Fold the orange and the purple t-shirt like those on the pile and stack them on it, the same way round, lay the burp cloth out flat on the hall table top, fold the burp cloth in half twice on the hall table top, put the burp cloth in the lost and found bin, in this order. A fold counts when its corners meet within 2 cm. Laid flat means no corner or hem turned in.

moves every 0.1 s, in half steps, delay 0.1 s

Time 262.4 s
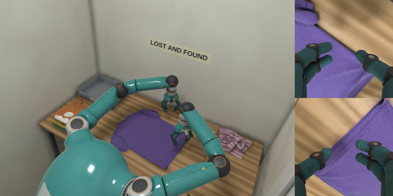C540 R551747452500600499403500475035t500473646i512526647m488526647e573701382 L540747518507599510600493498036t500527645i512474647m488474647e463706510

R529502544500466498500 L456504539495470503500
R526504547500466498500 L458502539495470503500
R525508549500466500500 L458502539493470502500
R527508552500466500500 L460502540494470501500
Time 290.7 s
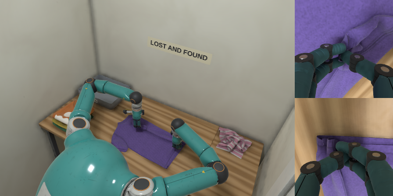C540 R552770462518596524443529423000t500504642i512497644m488497644e575715381 L492764497508599512516487598000t500504641i512495644m488495644e420710525

R496500493505500497500 L492502475516520494500
R496500493505500497500m500506502 L489506477516520494500
R498500493505500495500 L489508479514520495500t500480487
R498502493i500505501 L491510479515518495500
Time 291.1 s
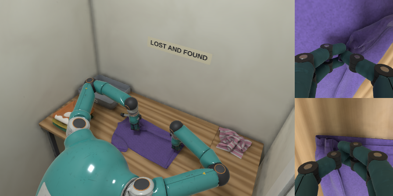C540 R551770460520594528444534424000t500500643i512499645m488500645e576716379 L490765492516596521529475592000t500503641i512495644m488495644e420710525

R498504493503500497500t500496502i500504501m500503501 L494512480515518497500
R498504493t500499501i500501500m500501500 L495512485511516498500i500517491
R497504495502500499500t500502499i500499499m500498499 L496510491509512498500
R499502498t500501500m500499500 L496510493507508498500
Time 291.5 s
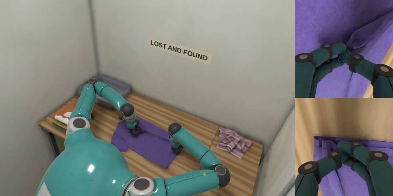C540 R550771459522593529445537425000t500501643i512499645m488500645e576716378 L489767489521594528539466585000t500503641i512495644m488495644e423712525

Rt500499500i500501500 L497506495504504499500
Rt500501500i500500501
Rt500499501i500501501m500501500
Rt500498501
Rt500494503i500505502m500505502
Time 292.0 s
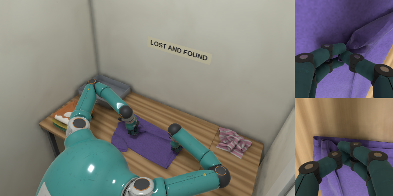C540 R550771459522593529445537425000t500501643i512500645m488500645e576716378 L488768489522593530540464584000t500503641i512495644m488495644e423712525

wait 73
Rt500494502 L500504498497502503500t500482489i500515492m500517492
R500498498497500503500t500493502i500505501m500505501 L499506496492504506500t500485491i500513493m500514493
R501492496492500506500t500486503i500513502m500512502 L498504493489504510500t500491495i500508496m500509496
R501488496490500506500t500491503i500508502m500507502 L494502490487506511500t500503501i500498500m500499500
